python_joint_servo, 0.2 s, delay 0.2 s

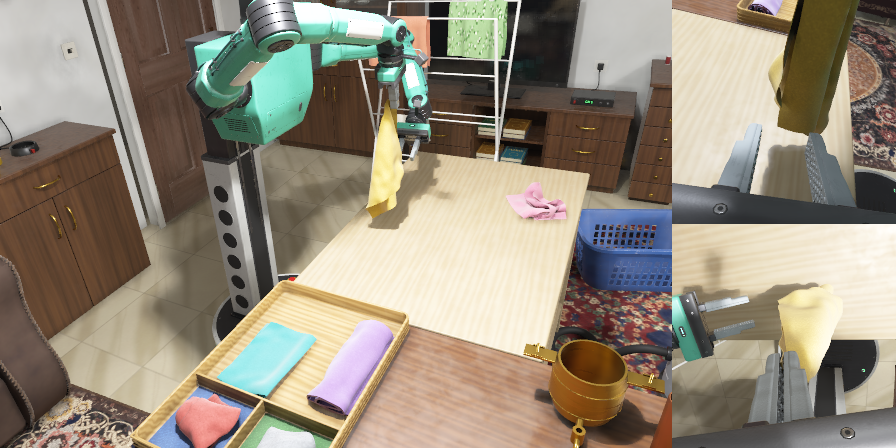R joints 125 20 -110 105 -55 65 -112, 499 19 1196, -2 20 -98, 10 -97 -20, 2. L joints 81 63 -109 117 143 -24 -81, 483 137 985, 9 -88 -47, -99 -10 0, 36. Torso joints 708. Base. Camera 1076 -1330 1668, -44 74 -51, 88 47 -7
right.servo_j([2.177, 0.352, -1.928, 1.830, -0.967, 1.138, -1.955])
right.gripper.move(0.002)
left.servo_j([1.416, 1.100, -1.911, 2.047, 2.490, -0.416, -1.419])
left.gripper.move(0.036)
torso.move(0.708)
base.move(0.000, 0.000, 0.000)

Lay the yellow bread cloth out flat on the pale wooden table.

right.servo_j([2.176, 0.352, -1.927, 1.830, -0.967, 1.139, -1.957])
right.gripper.move(0.000)
left.servo_j([1.417, 1.093, -1.911, 2.045, 2.489, -0.412, -1.414])
